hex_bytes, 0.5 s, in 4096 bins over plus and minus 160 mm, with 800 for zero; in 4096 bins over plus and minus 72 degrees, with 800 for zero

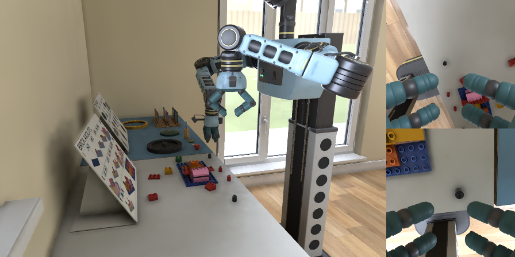R 77 426 1283, -2 100 0, -12 0 99, 30, tips 19 -23 109, 19 23 110, -19 23 109, -19 -23 109. L 106 194 807, 0 100 0, -100 0 9, 22, tips 19 19 109, 19 -19 109, -19 -19 109, -19 19 109. Base. Camera 511, 0 27 96, 100 1 0

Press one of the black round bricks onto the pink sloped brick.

79F85E8CD7FF7EB7AABF98008008008007F480A800800800800800800800800800800800800CCC800800800800800800800800800800800800800800800
